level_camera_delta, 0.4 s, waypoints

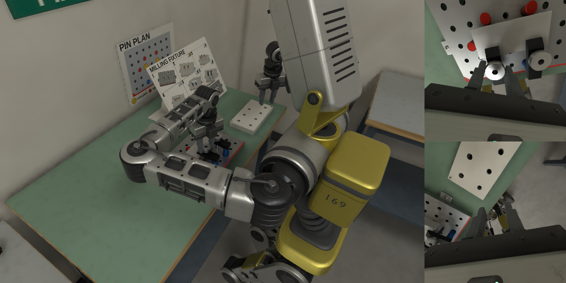R 238 583 890, 0 100 0, 96 0 28, 36. L -8 630 659, 0 100 0, 84 0 54, 35. Base. Camera 740, 2 67 74, 100 -2 0

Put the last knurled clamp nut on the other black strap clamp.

R500500500 L500498499499604500514 B500500500
